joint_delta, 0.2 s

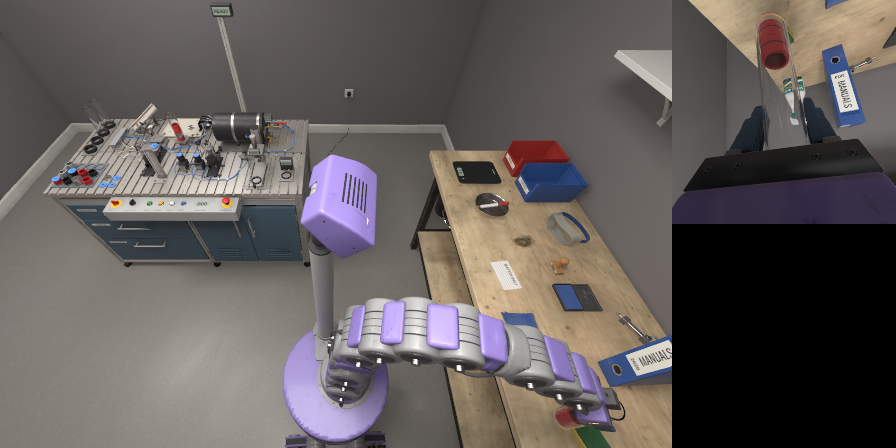R joints 13 2 1 25 -5 10 4, 586 -145 313, 68 -19 -71, 26 97 -1, 53. Torso joints 32. Base. Camera -14 -208 1094, 3 61 -79, 100 -4 1

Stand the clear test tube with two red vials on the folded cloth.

R475498498507505493499494 B500500500
